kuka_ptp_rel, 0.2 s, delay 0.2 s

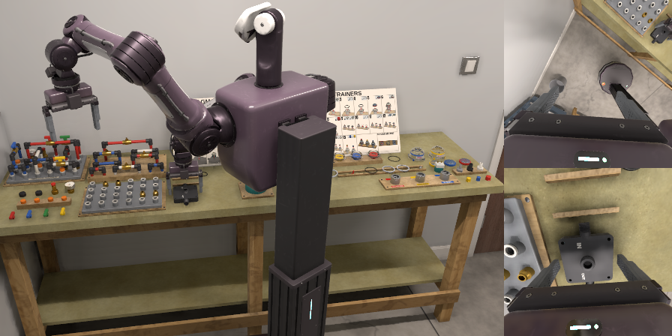R joints 82 -7 -126 51 -57 14 5, 534 15 28, 0 0 -100, -49 -87 0, 110. L joints 17 146 -11 107 -84 54 96, 314 467 496, 0 0 -100, 0 -100 0, 110. Torso joints 860. Base. Camera -944 857 1064, 68 -55 -49, -62 -78 0

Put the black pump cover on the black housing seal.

R: PTP_REL {A1 -0.51, A2 -0.22, A3 -0.07, A4 -0.77, A5 0.12, A6 -0.02, A7 -0.38}
L: PTP_REL {A1 -0.11, A2 0.23, A3 0.05, A4 -0.24, A5 -0.14, A6 0.25, A7 -0.28}
SET_torso({t1 -1.6})
